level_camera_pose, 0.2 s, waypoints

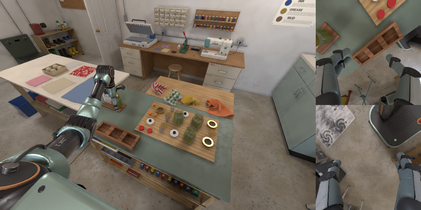R 280 948 -193, -2 98 -18, -50 15 85, 126, tips 0 -75 146, 12 74 147, -12 74 147. L -274 557 587, -1 100 -1, 38 0 -93, 84, tips 0 51 146, 12 -50 147, -12 -50 147. Base. Camera 1683, 0 69 72, 100 0 0
R570737202498598482450515585126t500500500i500500500m500500500 L432639397499600499538500407084t500500500i500500500m500500500 B500500500

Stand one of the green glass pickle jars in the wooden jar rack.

L431639397499600499538500407084 B504496488
